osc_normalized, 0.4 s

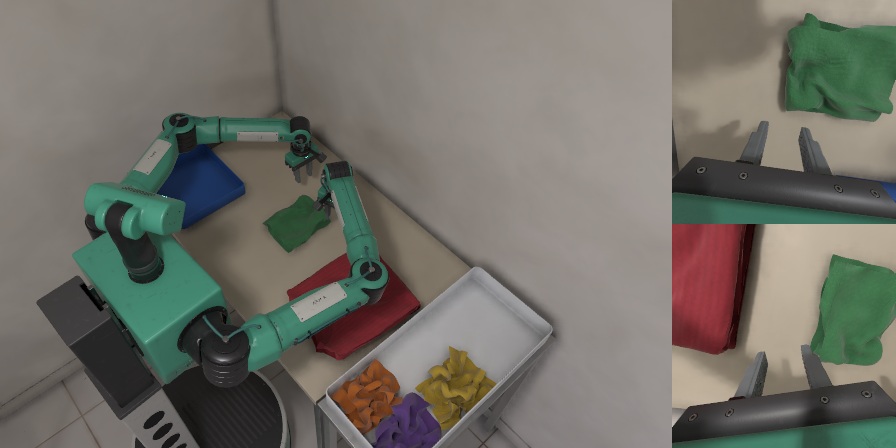R 663 12 137, -2 3 -100, -30 95 4, 44. L 724 235 116, 0 -2 -100, -100 7 0, 40. Base. Camera -114 -799 1543, 43 44 -79, 72 -69 0

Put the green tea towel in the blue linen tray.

[0.027, 0.040, -0.024, 0.044, 0.051, -0.420, 0.20, -0.006, 0.020, -0.020, -0.038, 0.004, -0.001, 0.28, 0.000, 0.000, 0.000]
